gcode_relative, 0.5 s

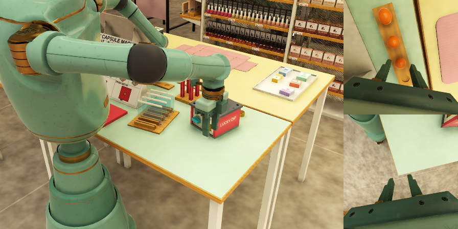R 507 -130 223, 0 0 -100, 61 80 0, 37. L 272 630 43, -7 14 -99, 89 45 0, 50. Base. Camera 437 -1048 831, -5 85 -52, 100 5 0

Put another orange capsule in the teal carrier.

T2 G91 G1 X-0.9 Y1.9 Z-11.5
